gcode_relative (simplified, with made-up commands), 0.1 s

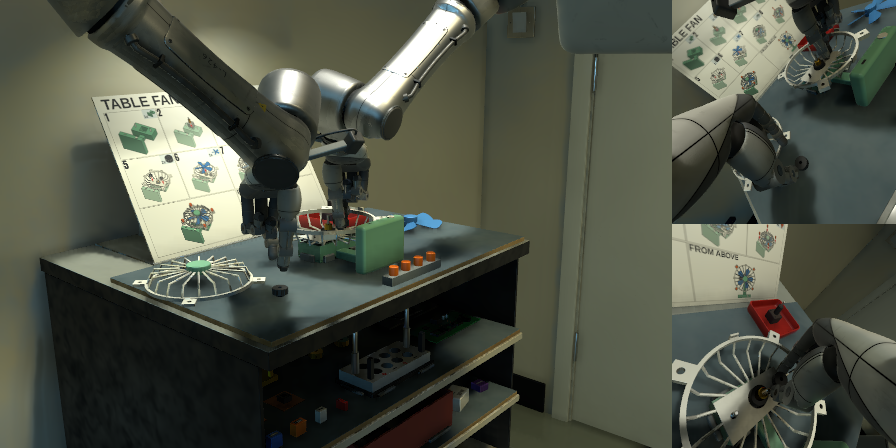R 631 -63 62, 0 0 -100, 60 -80 0, 9, tips 16 32 134, 17 66 136, 7 49 68, -11 46 60. L 519 147 68, 0 0 -100, -95 30 0, 19, tips 14 -26 134, 16 -75 135, 7 -46 80, -11 -44 71. Camera -245 675 346, 75 -62 -25, -64 -77 -2

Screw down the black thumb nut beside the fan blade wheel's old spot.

T1 G91 G1 X0.6 Y0.8 Z0.6 A-0.1 B0.1 C12.0 S9.1
T2 G91 G1 X0.0 Y0.6 Z0.0 A0.0 B0.0 C0.0 S18.7
